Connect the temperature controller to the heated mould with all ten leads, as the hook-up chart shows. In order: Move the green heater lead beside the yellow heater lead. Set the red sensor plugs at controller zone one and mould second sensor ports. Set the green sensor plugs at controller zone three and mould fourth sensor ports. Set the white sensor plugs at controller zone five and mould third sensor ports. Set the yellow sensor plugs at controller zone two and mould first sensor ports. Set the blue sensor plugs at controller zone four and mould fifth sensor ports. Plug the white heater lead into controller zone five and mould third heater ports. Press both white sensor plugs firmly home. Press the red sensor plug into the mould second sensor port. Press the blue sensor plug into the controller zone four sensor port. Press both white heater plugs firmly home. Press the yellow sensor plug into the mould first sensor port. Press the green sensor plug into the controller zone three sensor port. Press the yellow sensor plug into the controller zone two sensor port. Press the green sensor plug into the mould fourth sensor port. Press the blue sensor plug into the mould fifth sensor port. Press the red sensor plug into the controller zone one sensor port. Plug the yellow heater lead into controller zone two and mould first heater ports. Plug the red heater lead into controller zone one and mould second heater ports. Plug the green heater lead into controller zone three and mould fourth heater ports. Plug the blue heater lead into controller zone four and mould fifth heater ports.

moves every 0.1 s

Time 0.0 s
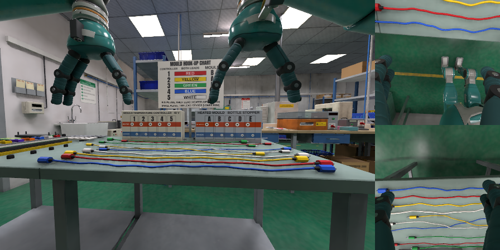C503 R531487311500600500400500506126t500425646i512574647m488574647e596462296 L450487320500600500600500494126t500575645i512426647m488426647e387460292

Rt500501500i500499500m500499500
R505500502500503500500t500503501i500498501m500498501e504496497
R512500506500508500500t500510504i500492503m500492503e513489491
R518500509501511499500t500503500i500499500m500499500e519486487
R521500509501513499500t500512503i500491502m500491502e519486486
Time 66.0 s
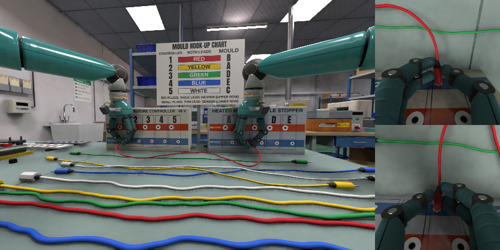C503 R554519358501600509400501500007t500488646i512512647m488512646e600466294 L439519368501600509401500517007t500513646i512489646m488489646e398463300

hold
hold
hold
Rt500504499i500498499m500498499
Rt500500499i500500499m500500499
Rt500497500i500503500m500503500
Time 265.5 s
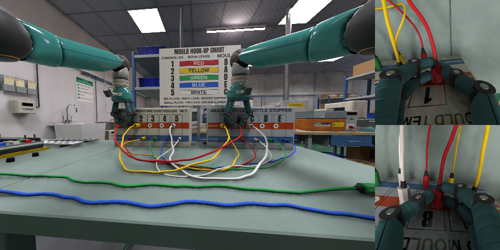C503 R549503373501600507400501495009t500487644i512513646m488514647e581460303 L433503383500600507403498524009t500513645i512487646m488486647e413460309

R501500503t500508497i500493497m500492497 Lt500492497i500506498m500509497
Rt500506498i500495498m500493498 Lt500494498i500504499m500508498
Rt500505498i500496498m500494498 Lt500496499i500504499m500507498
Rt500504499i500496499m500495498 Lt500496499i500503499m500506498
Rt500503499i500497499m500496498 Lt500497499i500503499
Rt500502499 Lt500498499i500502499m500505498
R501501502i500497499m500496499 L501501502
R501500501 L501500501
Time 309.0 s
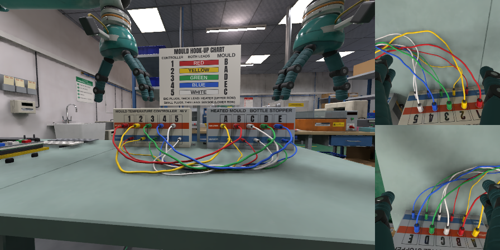C503 R570484322501600508400501493126t500425645i512573647m488573647e622452272 L459484330501600508403499525126t500574646i512427647m488427647e394448295

hold
hold
hold
hold
hold
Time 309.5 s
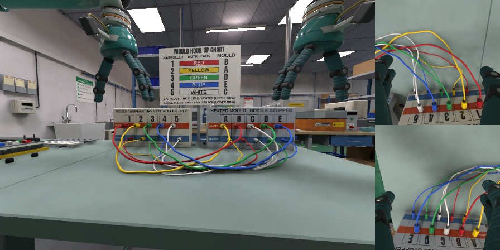C503 R570484322501600508400501493126t500425645i512573647m488573647e622452272 L459484330501600508403499525126t500574646i512427647m488427647e394448295

done
